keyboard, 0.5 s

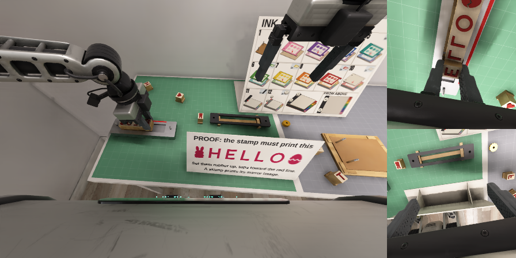R 202 175 241, 0 100 0, 100 0 0, 110. L -155 364 245, 12 99 -1, 7 0 100, 25. Base. Head 0 59. Camera 419, 0 86 52, 100 0 0

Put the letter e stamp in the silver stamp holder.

L> d1 f5 s1 e1 x4
